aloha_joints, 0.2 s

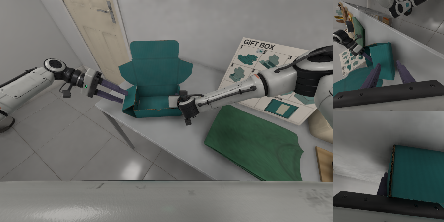R joints 91 19 -124 104 21 -66 115, 585 -68 28, 80 5 -60, -6 100 0, 9. L joints 59 53 -61 72 123 -75 9, 526 221 79, 3 -78 -62, -3 62 -79, 58. Torso joints 333. Base. Head 0 54. Camera 141 1 492, 58 0 -81, 0 -100 0
[1.022, 0.933, -1.069, 1.261, 2.148, -1.306, 0.150, 0.45, 1.581, 0.340, -2.168, 1.818, 0.368, -1.160, 2.000, 0.07, 0.333, 0.000, 0.000, 0.000, 0.001, 0.948]

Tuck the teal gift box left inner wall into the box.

[1.017, 0.908, -1.070, 1.282, 2.132, -1.272, 0.173, 0.41, 1.539, 0.325, -2.183, 1.800, 0.287, -1.192, 2.054, 0.00, 0.332, 0.000, 0.000, 0.000, -0.001, 0.948]
